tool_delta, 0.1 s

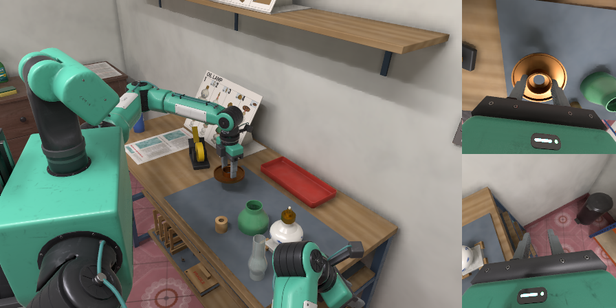R 268 653 493, 67 71 20, 29 0 -96, 37. L 1 718 1061, -1 100 0, 52 0 -85, 50. Camera 821, 1 52 85, 100 -1 0

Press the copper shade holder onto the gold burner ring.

L500514485500500504490
